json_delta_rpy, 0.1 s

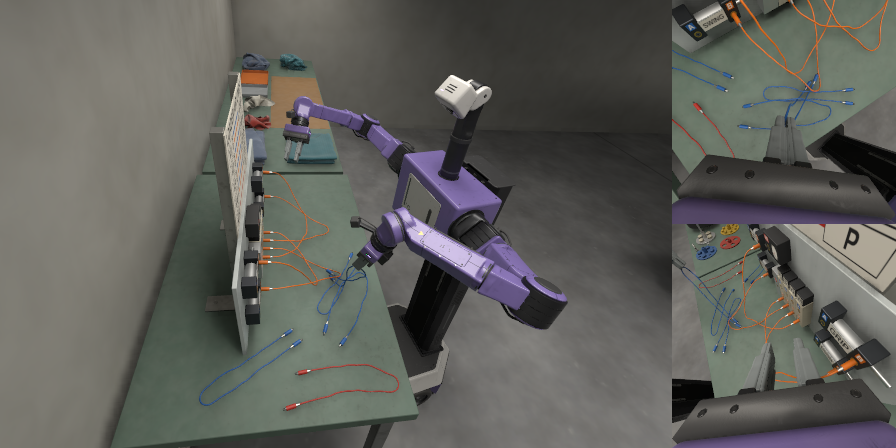R 490 -356 302, 39 63 -67, 85 -53 0, 28. L 418 166 234, 24 -33 -91, -81 -59 0, 2. Base. Camera 771 780 954, -31 -71 -64, -94 33 8

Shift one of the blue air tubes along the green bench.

{"left": {"position": {"x": 0.4, "y": -0.7, "z": 11.0}, "rotation": {"roll": -0.3, "pitch": -0.7, "yaw": 0.3}, "grip": 0.00}}
